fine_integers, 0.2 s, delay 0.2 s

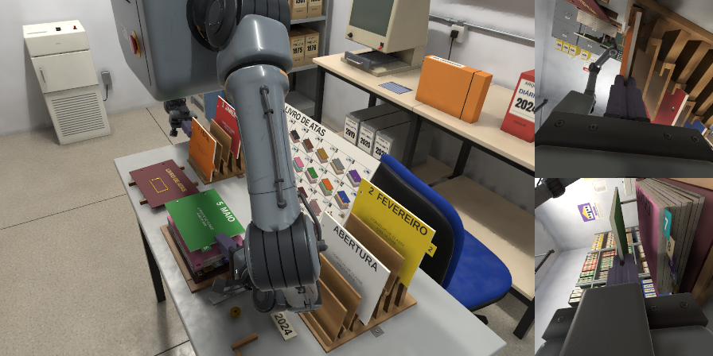R 14 -119 99, -14 99 1, 0 1 -100, 4. L 141 449 103, -3 -99 -14, 98 0 -21, 4. Base. Camera -231 -797 773, 40 72 -57, 88 -48 0
1431,-11887,9900,-15615,-1041,1094,413,14071,44894,10333,12167,14643,-13051,445,0,0,0

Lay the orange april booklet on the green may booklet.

1531,-11825,7662,-16245,-1072,1063,12,15416,44969,16661,11717,13956,-13571,48,3,15,-3
